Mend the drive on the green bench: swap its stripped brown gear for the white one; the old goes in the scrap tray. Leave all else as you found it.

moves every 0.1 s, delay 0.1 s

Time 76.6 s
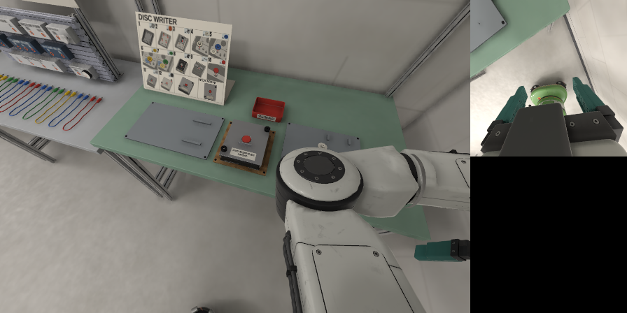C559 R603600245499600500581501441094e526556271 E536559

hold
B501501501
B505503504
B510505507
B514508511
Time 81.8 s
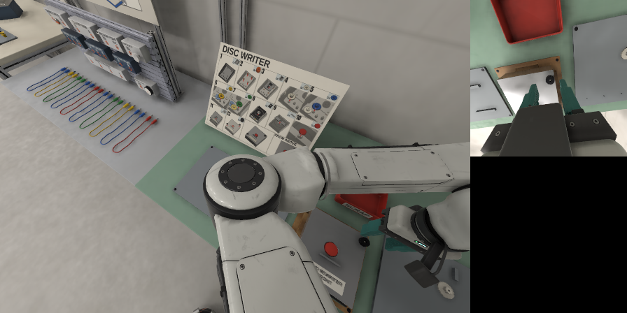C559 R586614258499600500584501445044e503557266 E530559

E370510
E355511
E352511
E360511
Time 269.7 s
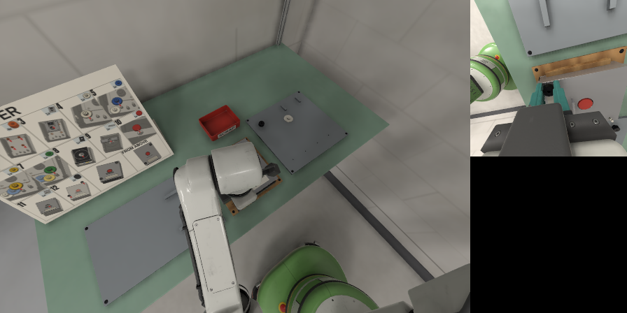C564 R499621278501600500442501582021e508592201 E466564

R500499500500463500500
R500499500500478500500
hold
hold
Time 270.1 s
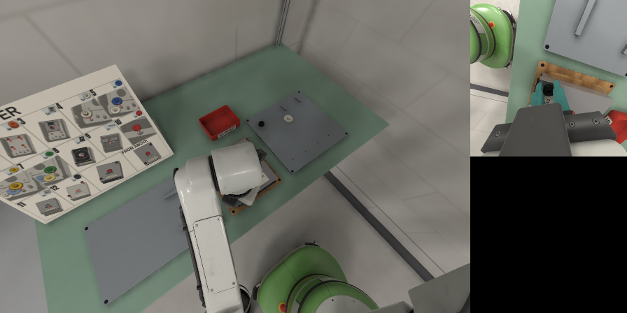C564 R499621278501600500411501545021e508592201 E466564

R500500500
hold
R500499500e496497499
Re493495498
R500500500e500500500
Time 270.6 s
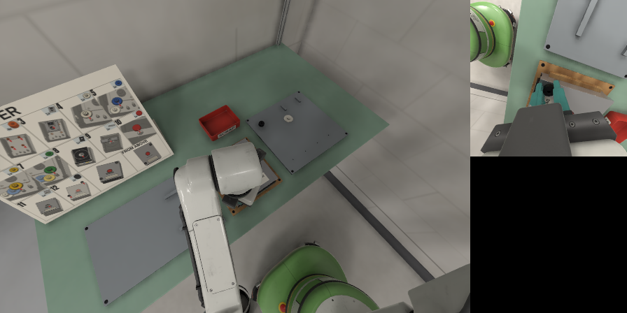C564 R499621278501600500411501545021e508592200 E466564

Re502501500
hold
hold
hold
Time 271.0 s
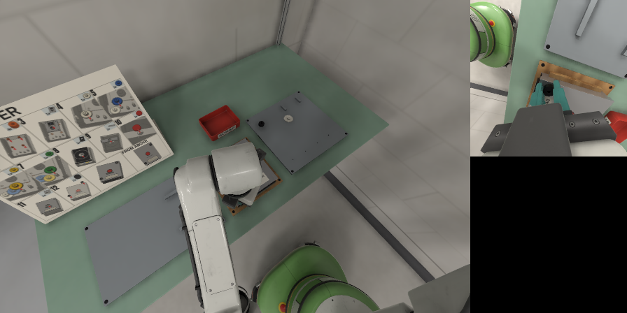C564 R499621278501600500411501545021e507592200 E466564

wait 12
R500500500500500500515
R500500500500500500513
hold
hold
hold
hold
hold
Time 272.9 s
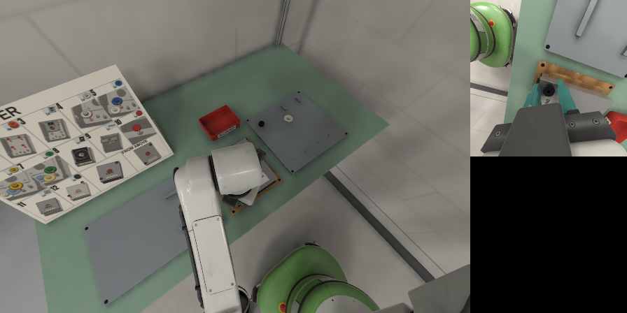C564 R499621278501600500411501545035e507592200 E466564

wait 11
R500499500e495496498
Re493494497
hold
R500499499e495494497
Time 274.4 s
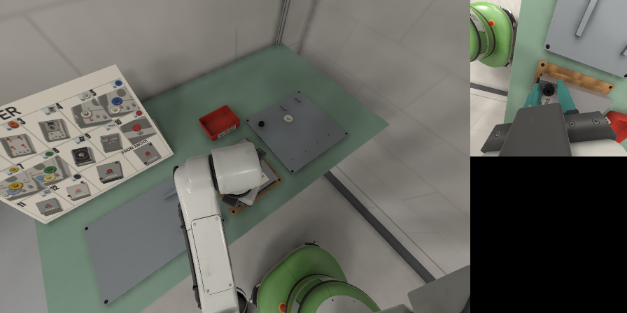C564 R499621278501600500411501545034e506590200 E466564

Re493494497
hold
hold
hold
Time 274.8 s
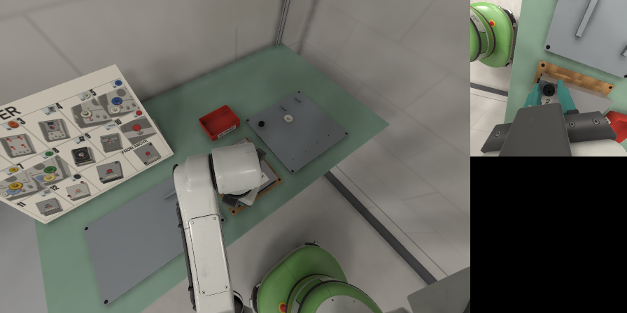C564 R499621277501600500411501545034e504588199 E466564

hold
R500500500500507500500
R500500500500519500500
R501500500500529500500
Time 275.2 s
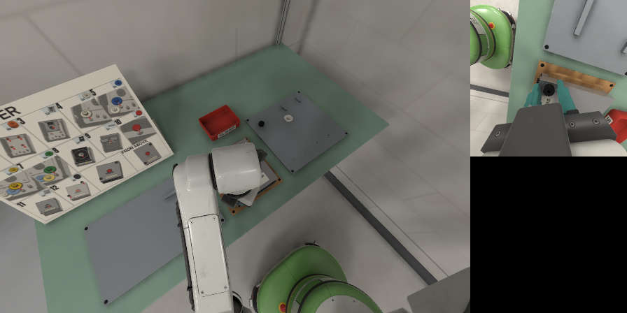C564 R498621277501600500414501551034e503588199 E466564

R501499500500532500500
R500499500500532500500
R500500500500532500500
R500500500500532500500
